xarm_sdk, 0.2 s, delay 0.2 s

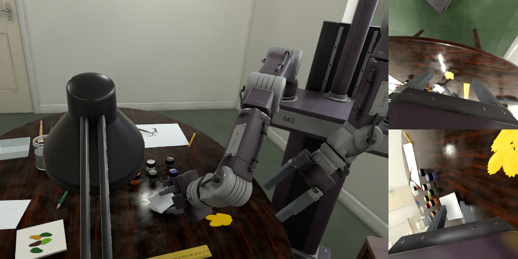R 486 -337 31, -26 -70 -66, 23 62 -75, 40. L 380 -78 86, 31 -54 -79, 87 50 0, 110. Camera 1010 -33 543, -82 -39 -43, -47 88 9
right.set_servo_cartesian([486.4, -336.7, 31.5, -131.6, -0.1, 159.5])
right.set_gripper_position(308)
left.set_servo_cartesian([379.7, -78.0, 86.2, -179.8, 38.2, 120.2])
left.set_gripper_position(848)

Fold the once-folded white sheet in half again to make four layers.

right.set_servo_cartesian([492.1, -323.8, 43.5, -132.1, 0.0, 159.6])
right.set_gripper_position(462)
left.set_servo_cartesian([381.2, -77.0, 85.5, -179.7, 38.2, 120.3])
